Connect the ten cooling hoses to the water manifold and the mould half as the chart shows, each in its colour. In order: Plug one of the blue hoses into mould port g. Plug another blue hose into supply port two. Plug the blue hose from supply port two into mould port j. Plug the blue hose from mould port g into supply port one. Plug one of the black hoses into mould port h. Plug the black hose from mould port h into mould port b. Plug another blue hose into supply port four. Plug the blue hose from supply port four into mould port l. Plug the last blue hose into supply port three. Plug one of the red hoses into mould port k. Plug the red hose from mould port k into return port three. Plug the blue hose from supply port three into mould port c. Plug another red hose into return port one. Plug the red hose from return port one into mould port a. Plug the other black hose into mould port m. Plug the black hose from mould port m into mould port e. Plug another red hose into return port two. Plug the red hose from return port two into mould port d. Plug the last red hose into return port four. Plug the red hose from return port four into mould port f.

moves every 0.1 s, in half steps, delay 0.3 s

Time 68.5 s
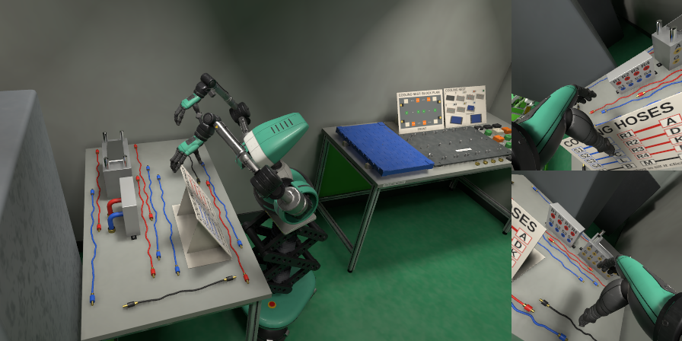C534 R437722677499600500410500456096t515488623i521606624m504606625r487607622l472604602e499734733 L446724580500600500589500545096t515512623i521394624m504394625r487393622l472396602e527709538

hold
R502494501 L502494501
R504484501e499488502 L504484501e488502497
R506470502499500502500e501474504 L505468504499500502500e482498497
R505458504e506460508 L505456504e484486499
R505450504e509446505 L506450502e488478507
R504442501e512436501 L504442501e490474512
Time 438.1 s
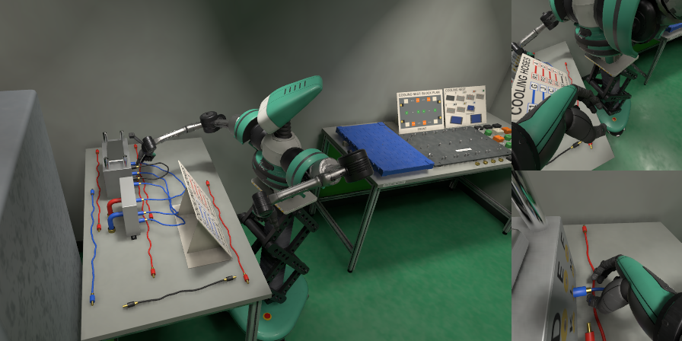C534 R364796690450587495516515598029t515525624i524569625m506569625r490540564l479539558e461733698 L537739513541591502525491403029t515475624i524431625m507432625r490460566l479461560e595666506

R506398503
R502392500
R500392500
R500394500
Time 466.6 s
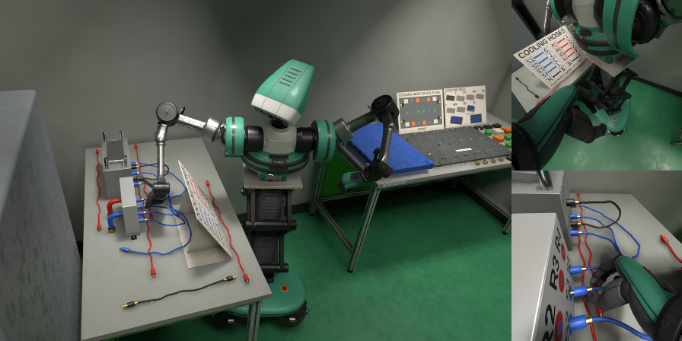C534 R396797600450587496517515598013t515530624i524558625m506559625r490540566l478539560e419694633 L620739575518591537596491474029t515475624i524431625m507432625r490460566l479461560e654666623

Ri500495500m500494500
Ri500495500m500494500
Rt501501500i500495499m500493499
Rt501504499i500499499m500497498
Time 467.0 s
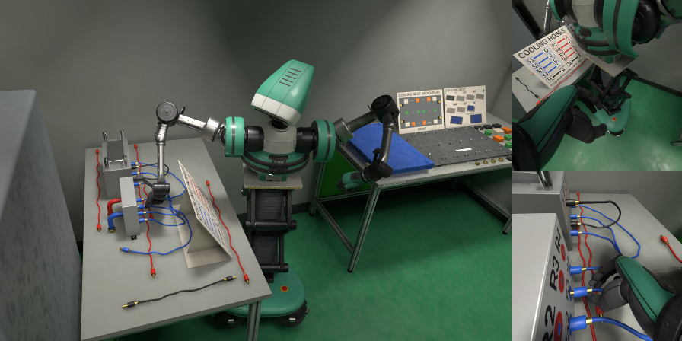C534 R396797600450587496517514598009t514528625i524552626m506554627r490540566l478539560e419694633 L620739575518591537596491474029t515475624i524431625m507432625r490460566l479461560e654666623

Rt501510498i499497499m499495497r500500499l501500499
R499500498t502516496i498496498m499493496r500500497l501500497
Rt502518495i498493497m499491495
Rr500500497l501500497
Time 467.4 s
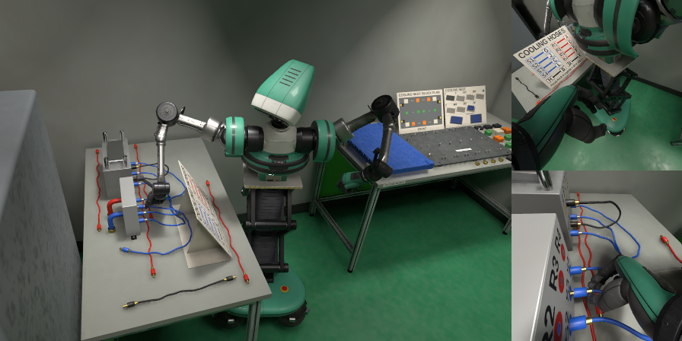C534 R396797600450587496517515598007t514529625i524549625m507552626r490540566l479539560e419694633 L620739575518591537596491474029t515475624i524431625m507432625r490460566l479461560e654666623

Ri498494498m499491496r500500497l501501497
R493500498
R485502494r500500497l500500498
R480502493t503517495r500501497l500500498
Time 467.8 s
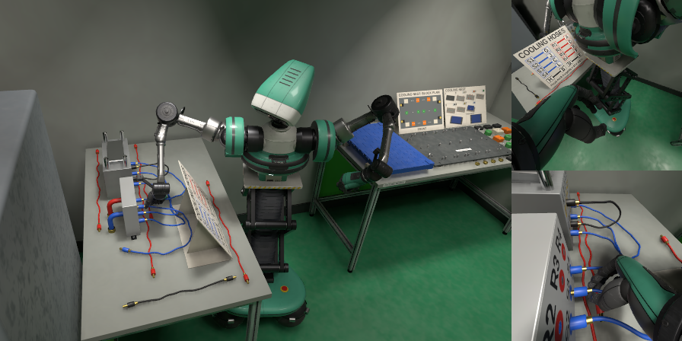C534 R396797600450587495517515598005t514530624i524548625m507552626r490540562l479539556e419694633 L620739575518591537596491474029t515475624i524431625m507432625r490460566l479461560e654666623

R477502490i498493497l500500498
R474502489498500501500r500501498l500501498
R474504489r500501498
R474502489
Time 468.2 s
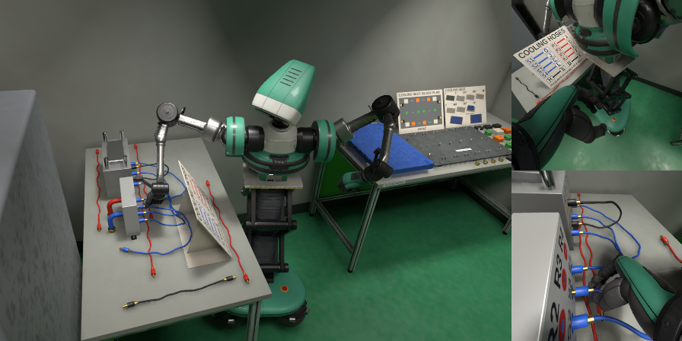C534 R395797599451587496517514598003t512533624i524550625m507553626r490541558l479540553e418695632 L621739576518591537596491474029t515475624i524431625m507432625r490460566l479461560e654666623

R476498488
R476496491r500501499l500501499
R475496494
R474500499e500504507
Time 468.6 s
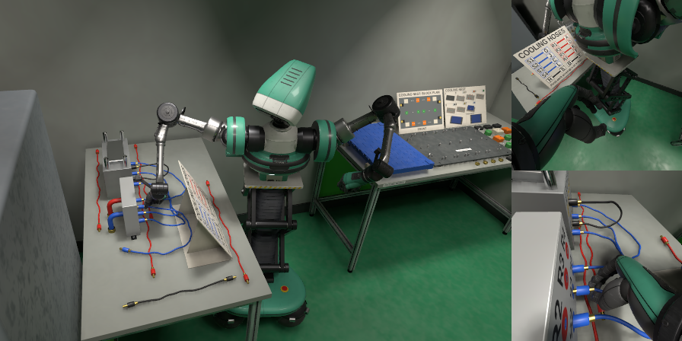C534 R395797599451587496516514598003t512534624i524550626m507553626r490542557l478540552e418695632 L621739576518591537596491474029t515475624i524431625m507432625r490460566l479461560e654666623

R474506499
R478506497
R484506492r499501500
hold
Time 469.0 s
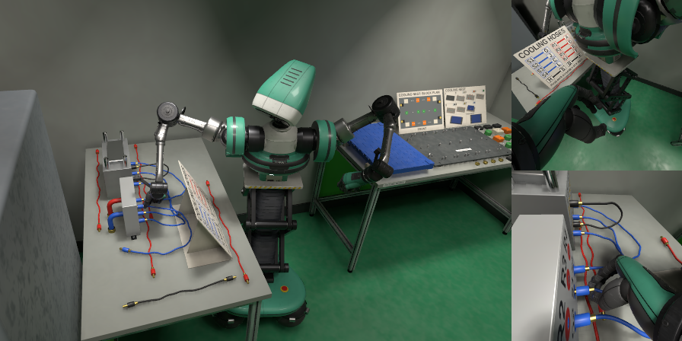C534 R393796599451587495516514598003t512533624i524550625m507553626r490542556l478541551e419695633 L621739575518591537596491474029t515475624i524431625m507432625r490460566l479461560e654666623

hold
R485504494
hold
R486504495
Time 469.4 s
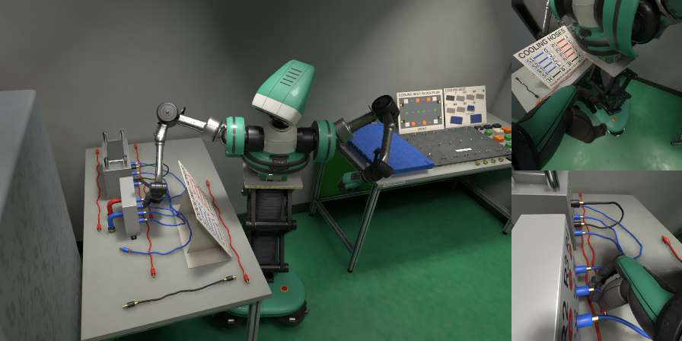C534 R393796599451587495516514598003t512533624i524550625m507553626r489543556l478541551e418695633 L621739576518591537596491474029t515475624i524431625m507432625r490460566l479461560e654666623

R493504498
R498504501
R502504503
R505504504
R505502504
R504502502
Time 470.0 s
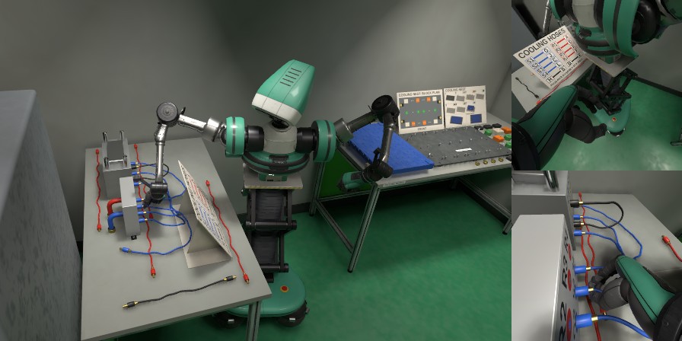C534 R393797599450587495516515598003t512533624i524550625m507553626r489543556l478541551e419695634 L620739575518591537596491474029t515475624i524431625m507432625r490460566l479461560e654666623

hold
hold
Rt503514496i499495498m499493496
Rt503506498i500505500m500502498r500500503l500499501
Rt502497500i501516501m500512499r501496506l501498505
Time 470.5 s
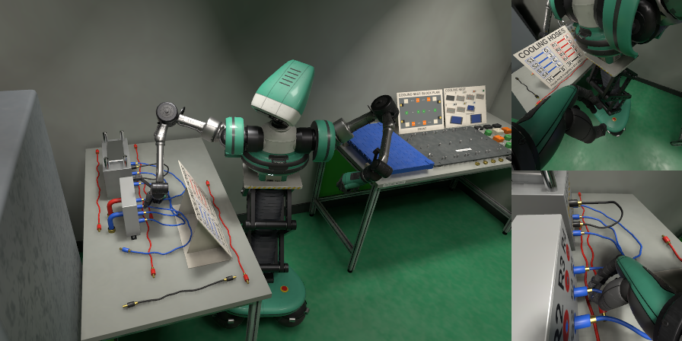C534 R394797599450586495516515598004t513532624i524549625m507552626r489543556l478541551e419694634 L620739575518591537596491474029t515475624i524431625m507432625r490460566l479461560e654666623

Rt502494500i500518500m500515499r500498505l501498508
Rt501493501i500515500m499514500
Rt501494500m499507500r500500502
Rt500498500i500502500m500501500r500500502
Rr500500502
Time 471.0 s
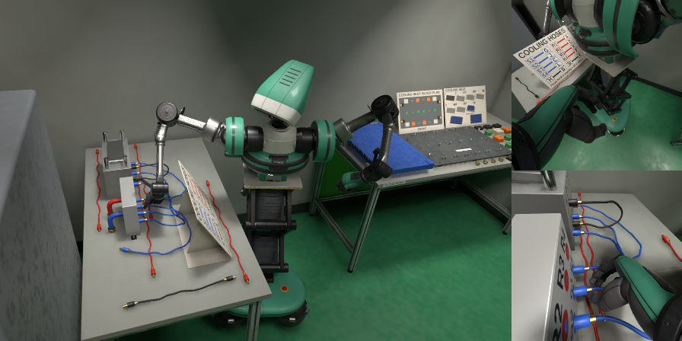C534 R394797600450587495516515598022t515528624i524564625m507565625r490540562l479539557e419695634 L620739575518591537596491474029t515475624i524431625m507432625r490460566l479461560e654666623

R504488502t500501500r500500502
R511464504r500500502
R516436505
R514414505
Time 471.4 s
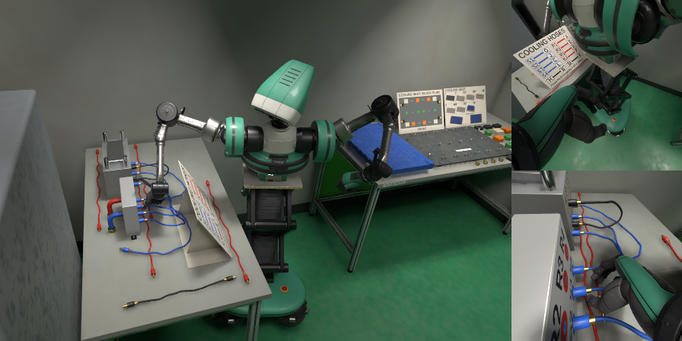C534 R394797600450587495516515598029t515525624i524568625m506569625r490541564l479539559e419694634 L620739575518591537596491474029t515475624i524431625m507432625r490460566l479461560e654666623

R507402502e526460548
R503398500e529466548
R500398500e529468546
R497398500e530472540
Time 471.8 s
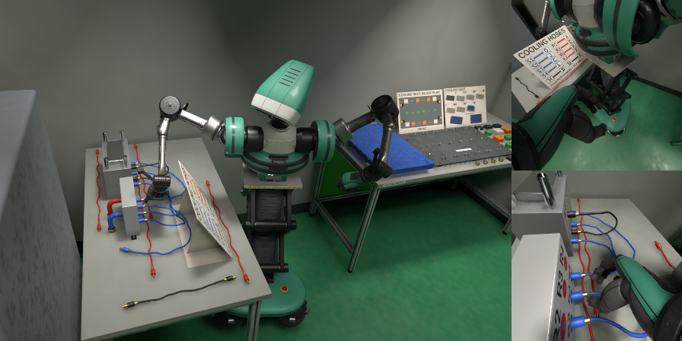C534 R397783601450587495516515598028t515525624i524568625m507568625r490541565l479539559e423686642 L620739575518591537596491474029t515475624i524431625m507432625r490460566l479461560e654666623

R499398498
R499398498
R500396500
R497396500
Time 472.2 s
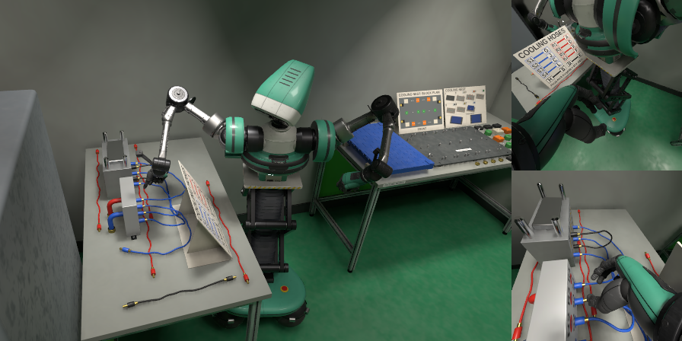C534 R397759601450587495516515598028t515525624i524568625m507568625r490541565l479539559e430680651 L620739575518591537596491474029t515475624i524431625m507432625r490460566l479461560e654666623

R502398496500498500500e517488520
R510400487499492498500
R522420473499482498500
R536450461498470497500
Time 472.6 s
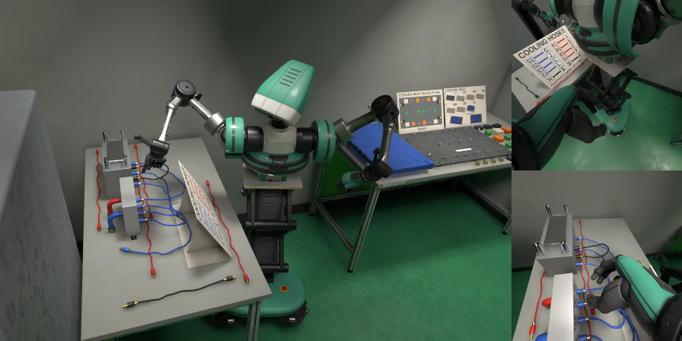C534 R397740601450587495516515598028t515525624i524568625m507568625r490541565l479539559e435676656 L620739575518591537596491474029t515475624i524431625m507432625r490460566l479461560e654666623

R546478451498462497500
R548492447498460497500
R548498447498460497500
R546500448498460494500
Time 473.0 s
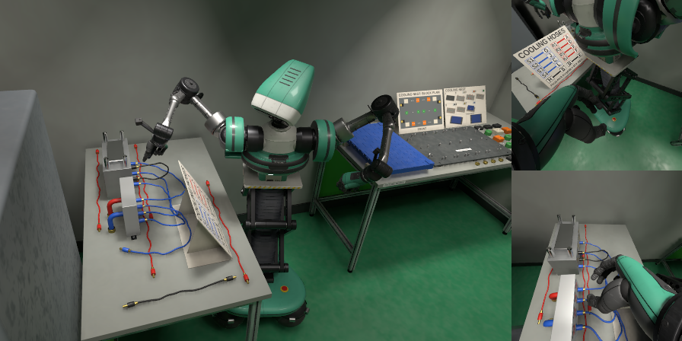C534 R403726595453587486501516599028t515525624i524568625m507568625r490541565l479539559e436675657 L620739575518591537596491474029t515475624i524431625m507432625r490460566l479461560e654666623

R546500448498460494500
R546500448498462494500e492498479
R548500447499462496500e496488478
R548500447499460496500e494494475
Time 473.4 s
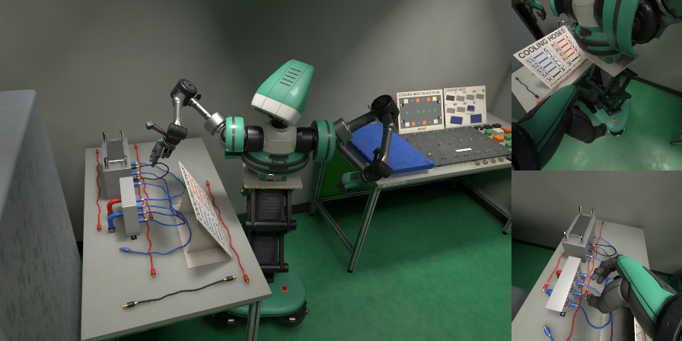C534 R413726583461588473473518595028t515525624i524568625m507568625r490541565l479539559e433677653 L620739575518591537596491474029t515475624i524431625m507432625r490460566l479461560e654666623

R548500447498460494500e486506475
R546500448498460494500e494496475
R545500446498460494500e498486474
R545498446499460496500
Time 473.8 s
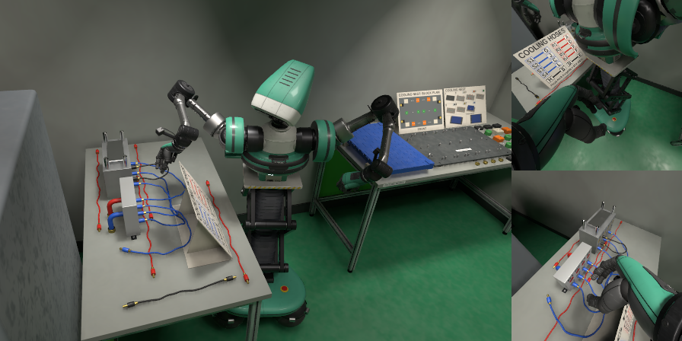C534 R423726571473589463449519584028t515525624i524568625m507568625r490541565l479539559e431676647 L620739575518591537596491474029t515475624i524431625m507432625r490460566l479461560e654666623

R548500447501460494500
R546500448501460494500e495496466
R545500446499462496500e504484469
R545498446499462496500e499492466
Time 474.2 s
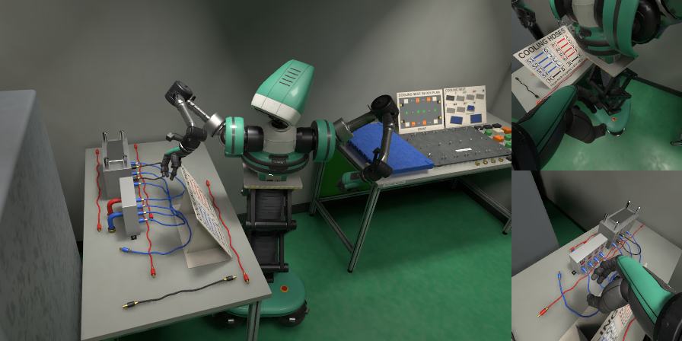C534 R433726560487590457428521566028t515525624i524568625m507568625r490541565l479539559e429675640 L620739575519591537596491474029t515475624i524431625m507432625r490460566l479461560e654666623

R546498445501460494500e490506460
R545498444501460494500
R545500444501460494500
R544500445502460496500
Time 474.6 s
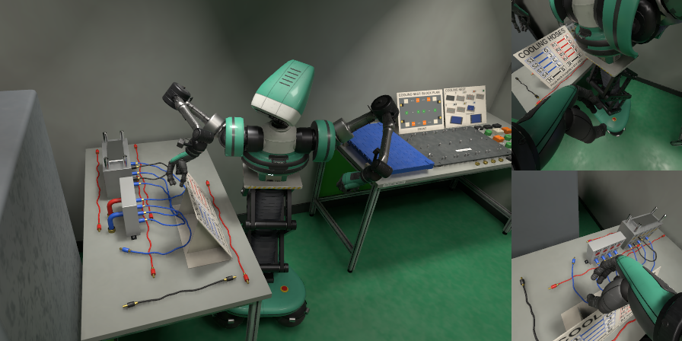C534 R444726549502590457413523544028t515525624i524568625m507568625r490541565l479539559e428673633 L620739575518591537596491474029t515475624i524431625m507432625r490460566l479461560e654666623

R545500444502460496500
R546500445502460496500
R543500450502466496500e500504457
R533498460500474497500
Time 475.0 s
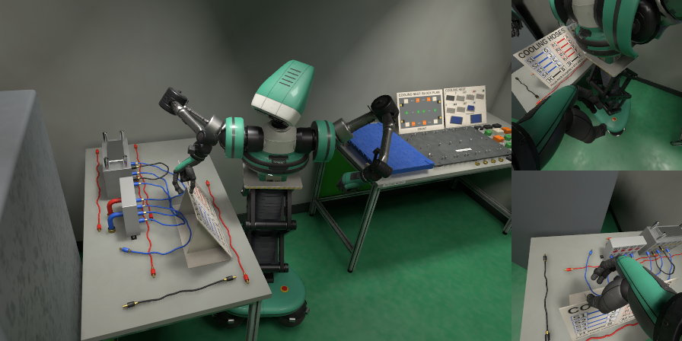C534 R453726537517591462405525518028t515525624i524568625m507568625r490541565l479539559e427675623 L620739575519591537596491474029t515475624i524431625m507432625r490460566l479461560e654666623

R519498476499482498500
R507498490
hold
hold
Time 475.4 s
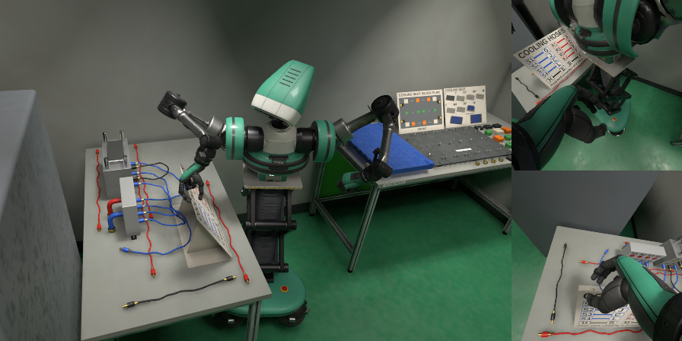C534 R462726528526591468404527497028t515525624i524568625m507568625r490541565l479539559e428674615 L620739575518591537596491474029t515475624i524431625m507432625r490460566l479461560e654666623

hold
B500502504
B500509518
B499518536
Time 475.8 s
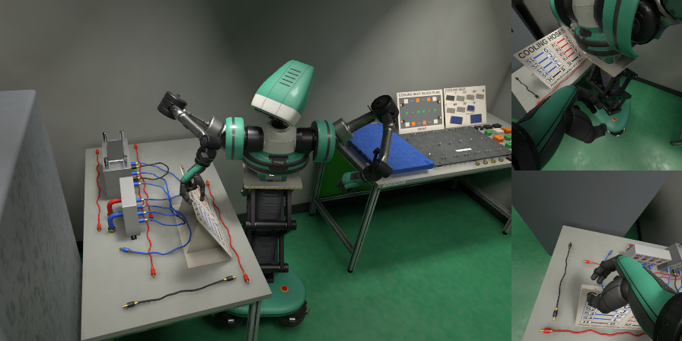C534 R462726527527591468404527495028t515525624i524568625m507568625r490541565l479539559e427674615 L620739575518591537596491474029t515475624i524431625m507432625r490460566l479461560e654666623

B498525552
B497529561
B497530563
B497527556
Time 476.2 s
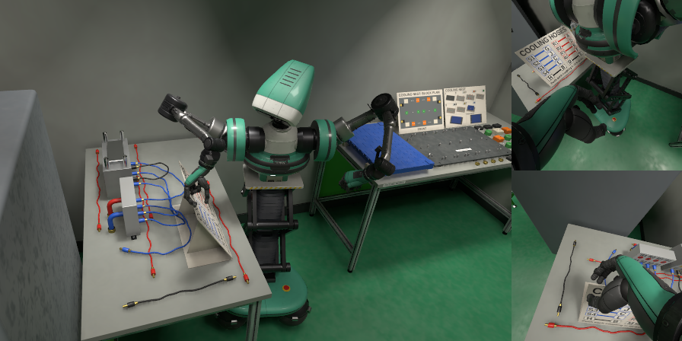C534 R473726522530591470405528488028t515525624i524568625m507568625r490541565l479539559e436675606 L627739581516591538598490481029t515475624i524431625m507432625r490460566l479461560e661666634

B498520543
B499512525
hold
hold
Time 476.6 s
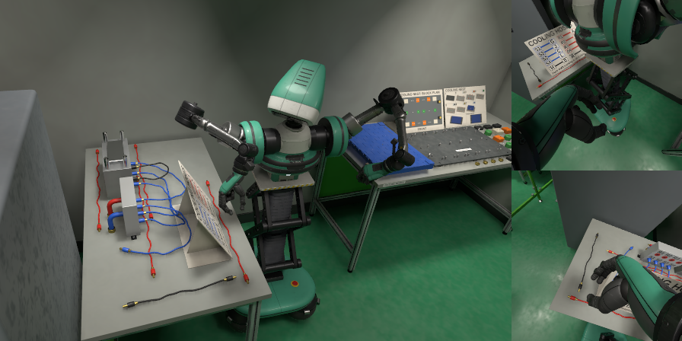C534 R506725515533591475408527473028t515525624i524568625m507568625r490541565l479539559e452674591 L649739599509591540600491497029t515475624i524431625m507432625r490460566l479461560e670666654

hold
hold
hold
hold
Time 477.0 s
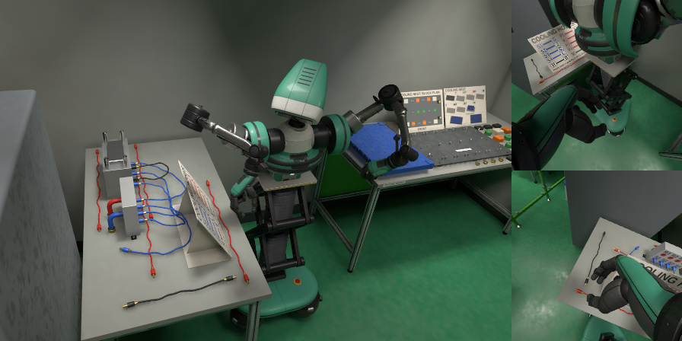C534 R510726514535591476408527470028t515525624i524568625m507568625r490541565l479539559e454674590 L650739602508591540600491500029t515475624i524431625m507432625r490460566l479461560e671666657

hold
hold
hold
hold
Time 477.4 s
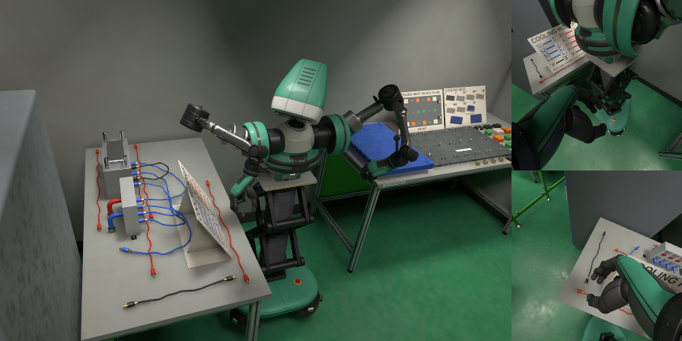C534 R511726514535591476408527470028t515525624i524568625m507568625r490541565l479539559e454675590 L651739602508591540600491500029t515475624i524431625m507432625r490460566l479461560e671666656

R501524502
R499554503
R496584501
R496600500
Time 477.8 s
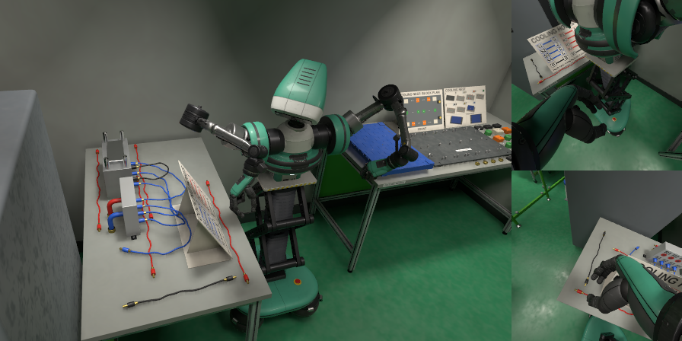C534 R510726514535591476408527470028t515525624i524568625m507568625r490541565l479539559e454675590 L650739602508591540600491500029t515475624i524431625m507432625r490460566l479461560e671666656

R496608501
R497608503
R497606503
R495606504500502500500
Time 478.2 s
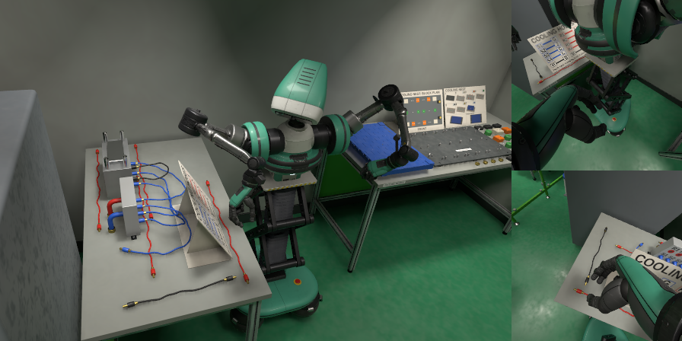C534 R510744514535591476409527470028t515525624i524568625m507568625r490541565l479539559e452680586 L650739602508591540600491500029t515475624i524431625m507432625r490460566l479461560e671666656

R495608504
R494608502
R494608502
R494602502500500500500
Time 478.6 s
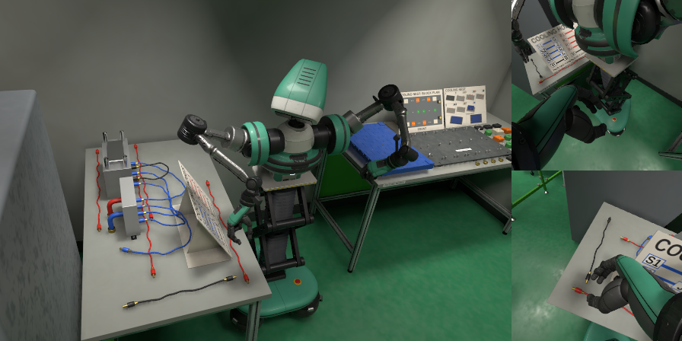C534 R509766515534591477408527471028t515525624i524568625m507568625r490541565l479539559e453685579 L651739602508591540600491500029t515475624i524431625m507432625r490460566l479461560e671666656

R496584501
R496560501
R498532501
hold
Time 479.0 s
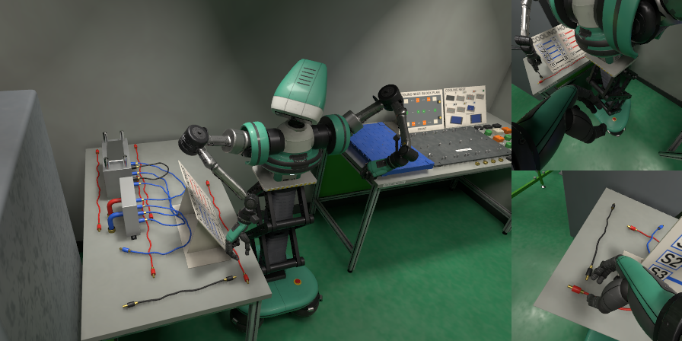C534 R508788515535591477408528471028t515525624i524568625m507568625r490541565l479539559e456692570 L650739602508591540600491500029t515475624i524431625m507432625r490460566l479461560e671666656

R500500500
hold
R501500497501500502500
R505504491497500510500
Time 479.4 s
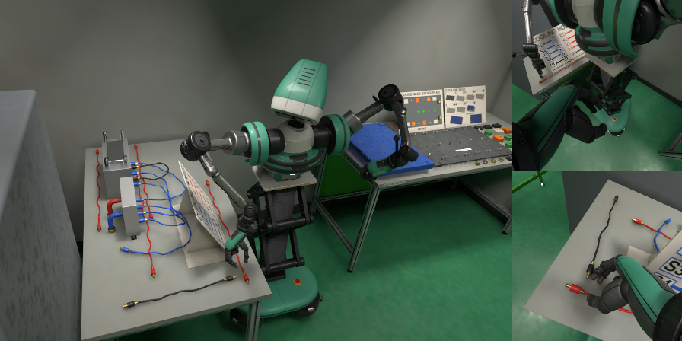C534 R508794515535591477408528471028t515525624i524568625m507568625r490541565l479539559e457694568 L650739602508591540600491500029t515475624i524431625m507432625r490460566l479461560e671666656

R512508487494500517500
R522514478491498527500
R528518474488496535500
R530526473488496535500
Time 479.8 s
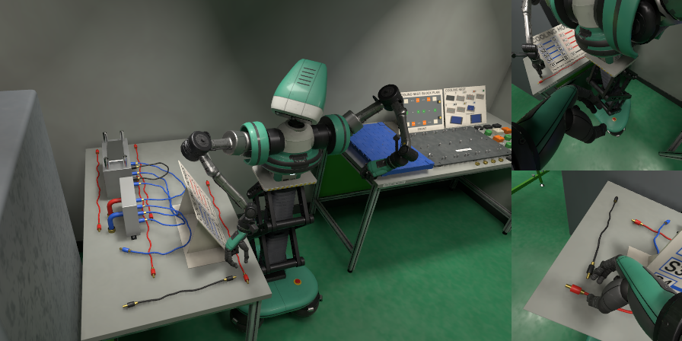C534 R509795514529592475407521470028t515525624i524568625m507568625r490541565l479539559e462692563 L650739602508591540600491500029t515475624i524431625m507432625r490460566l479461560e671666656

R528532478488498530500
R516538487492498518500
R507536495497498508500
R500528500e513524490
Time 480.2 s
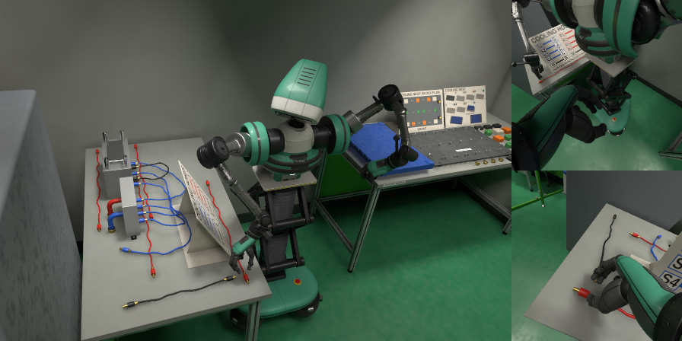C534 R513800509510595469405500468028t515525624i524568625m507568625r490541565l479539559e483693549 L651739602508591540600491500029t515475624i524431625m507432625r490460566l479461560e671666656

R498520501e500522496
Re491514499
R500502500
hold
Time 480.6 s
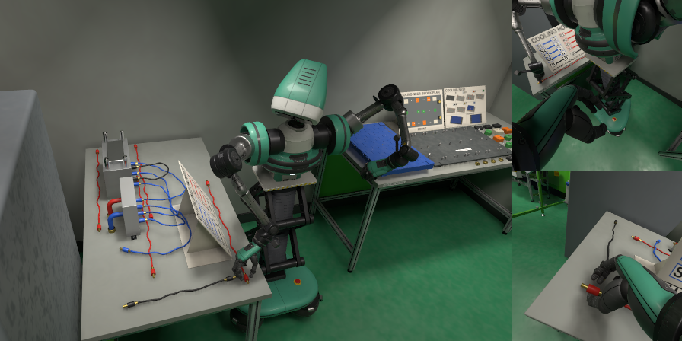C534 R515807507504594467406493467028t515525624i524568625m507568625r490541565l479539559e488699546 L650739602508591540600491500029t515475624i524431625m507432625r490460566l479461560e671667657

hold
R498502501t499501500i500497500m500498500
R497502503t499503500i500495500m500495500
hold
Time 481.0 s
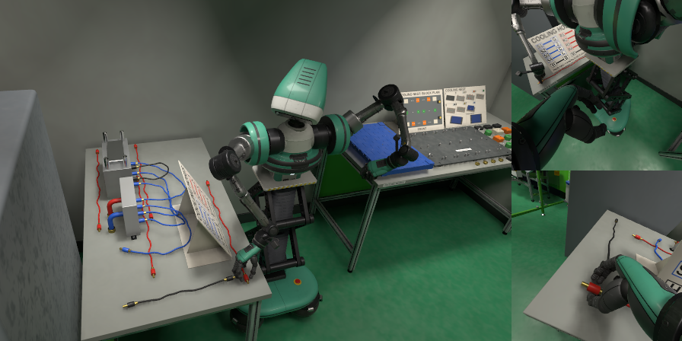C534 R515807508505594467406493467027t516526624i524568625m507568625r490541565l479539559e487699546 L651739602508591540600491500029t515475624i524431625m507432625r490460566l479461560e671666656

Rt499504500i500495500m500495500
Ri500495500m500495500
Rt499504500i500495500
Rt499499500i500499500m499495500
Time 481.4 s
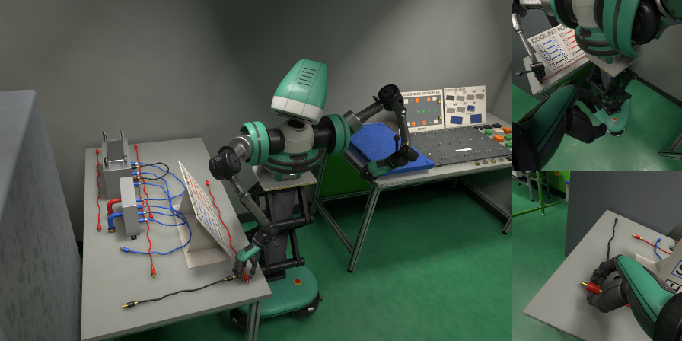C534 R515807508505594467406493467020t516528624i524564625m507564625r490541565l479539559e487699546 L651739602508591540600491500029t515475624i524431625m507432625r490460566l479461560e671666656

Rm499495500
Rt500506499i499496499m499497499
R501502502t501515496i498492498m500496498r500500497l500500498
R501500502t502521494i498490497m500493497l501500497
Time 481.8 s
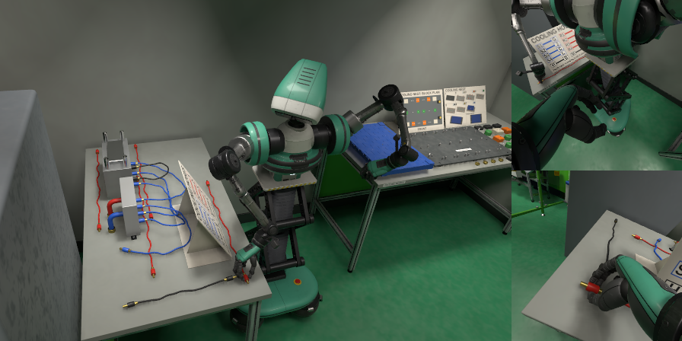C534 R514807508504594467406493467017t515529624i524561626m507561625r490541565l479539559e487699546 L650739602508591540600491500029t515475624i524431625m507432625r490460566l479461560e671666656

Rt502519494m500493497r500500497
Ri498489496m499491496r500500497l501501497
Rt501512496i499492497m499494497
Rr500500497l500500498
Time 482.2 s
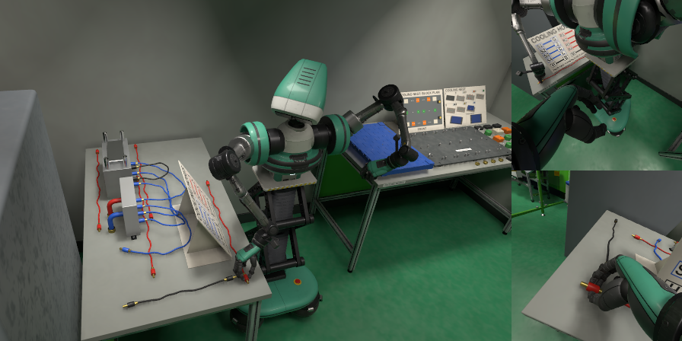C534 R515807508504594467406493467013t515532624i524560626m507560625r490541563l479539557e487699546 L650739602508591540600491500029t515475624i524431625m507432625r490460566l479461560e671666656

Rr500501497l500500498
Rm500494498l500500498
R500496500
R500474500r500501498l500501498
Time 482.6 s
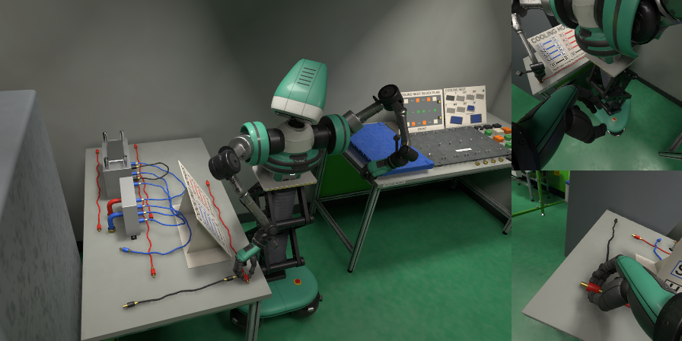C534 R515807508505594467406493467013t515531624i524559625m506560625r490541559l479540554e487699546 L650739602508591540600491500029t515475624i524431625m507432625r490460566l479461560e671666656

R500448500
R500420500
R501404502t502514496r499501499l500501499
R501394504500504500500t502516495i498491497m499493496e460448540
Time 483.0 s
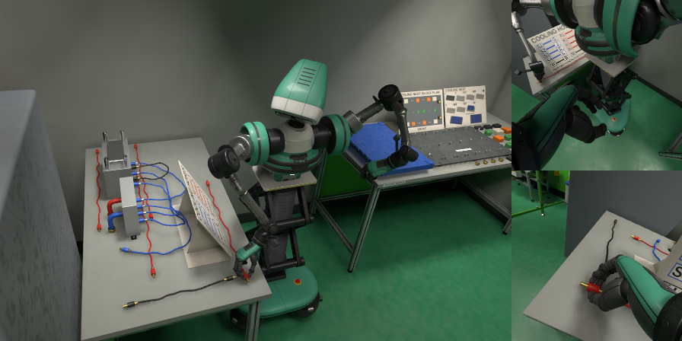C534 R515802508505594467406493467013t515531624i524559625m506560625r490542557l478541552e485696548 L650739602508591540600491500029t515475624i524431625m507432625r490460566l479461560e671666656

R501400508500510500500t502518495m499492497e465458537
R502426516500522500500t502519494i498490496m499492496
R502458527501534502500
R504482531501540502500t502518494
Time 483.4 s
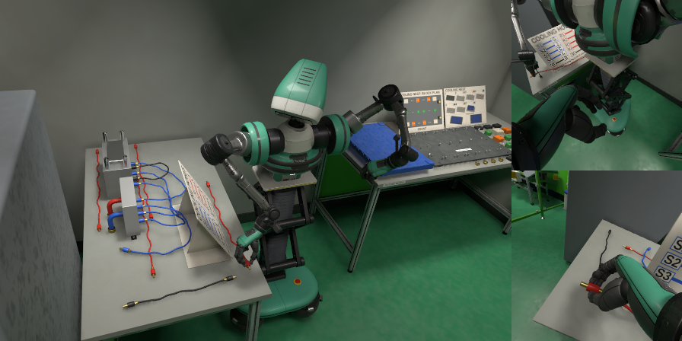C534 R515782509504594467405493470013t515531624i524559625m506560625r489543556l478542551e477685556 L650739602508591540600491500029t515475624i524431625m507432625r490460566l479461560e671666656

R504494531500542500500
R503500533500542500500
R503500533500542500500
R503500533500542500500t502516495i498491497m500493497
